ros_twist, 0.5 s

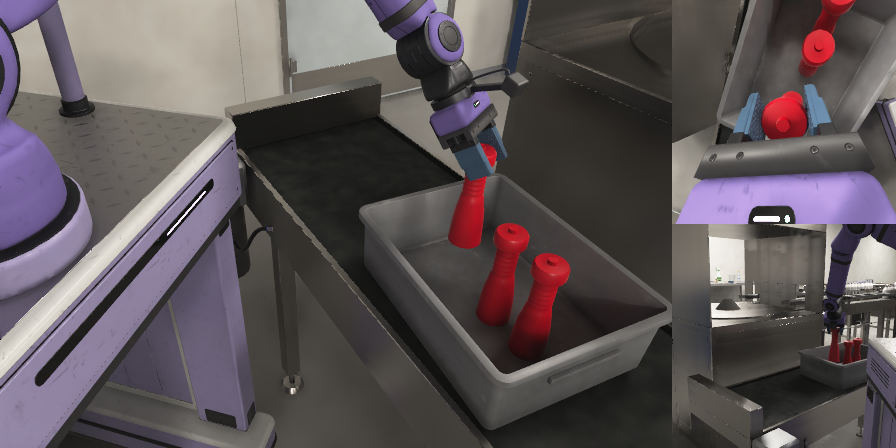R 716 347 238, 56 -18 -81, -31 -95 0, 47. Camera 698 -404 654, -22 77 -60, 96 28 0

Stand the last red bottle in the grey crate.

twist: {linear: {x: 0.001, y: -0.003, z: -0.145}, angular: {x: 0.00, y: 0.00, z: 0.00}}
gripper: {position: 0.038}
